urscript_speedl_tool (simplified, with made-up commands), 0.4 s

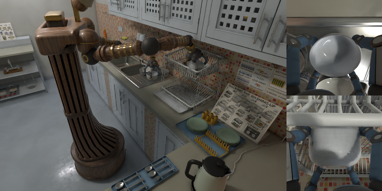R 463 589 1386, 48 83 30, 11 -40 91, 131, tips 0 -91 178, 93 5 180, -1 59 179, -56 5 178. L 104 909 1886, 0 100 0, -22 0 -97, 130, tips 0 77 179, 72 0 179, 0 -72 179, -77 -1 179. Base. Camera 980, 0 54 84, 100 0 0

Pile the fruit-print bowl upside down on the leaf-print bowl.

right: speedl(in_tool([0.000, -0.003, 0.006, 0.00, 0.00, 0.00]), a=5)
right: rq_move(83)
right: set_thumb([0.005, -0.069, -0.002])
right: set_index([0.053, -0.006, -0.005])
right: set_middle([0.008, 0.089, 0.027])
right: set_ring([-0.079, 0.005, 0.025])
left: speedl(in_tool([-0.002, -0.001, -0.096, 0.00, 0.00, 0.00]), a=5)
left: rq_move(105)
left: set_thumb([0.000, 0.000, 0.000])
left: set_index([0.000, 0.000, 0.000])
left: set_middle([0.000, 0.000, 0.000])
left: set_ring([0.000, 0.000, 0.000])
set_base([0.000, 0.000, 0.000])
